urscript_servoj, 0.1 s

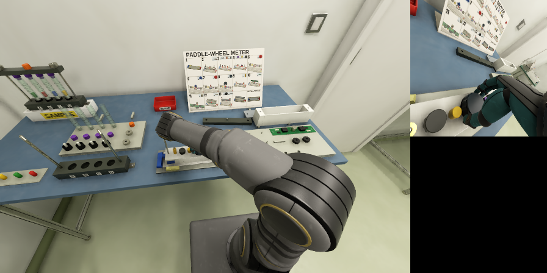R joints 17 -2 55 113 -37 72 104, 393 128 68, 0 0 -100, 60 -80 0, 44, tips 12 10 105, 20 66 106, 5 67 105. Torso joints 408. Base. Head -7 47. Camera 19 150 530, 68 -8 -73, -12 -99 0
servoj([0.3023, -0.0360, 0.9549, 1.9779, -0.6531, 1.2632, 1.8151])
rq_move(116)
set_thumb([0.012, 0.010, 0.105])
set_index([0.020, 0.066, 0.106])
set_middle([0.005, 0.067, 0.105])
set_torso([0.408])
set_base([0.000, 0.000, 0.0000])
set_head([-0.1190, 0.8220])

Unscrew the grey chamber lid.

servoj([0.3026, -0.1245, 0.9105, 2.0341, -0.5937, 1.1352, 1.6363])
rq_move(167)
set_thumb([0.013, 0.015, 0.104])
set_index([0.020, 0.063, 0.106])
set_middle([0.005, 0.064, 0.104])
set_base([0.000, 0.000, -0.0001])
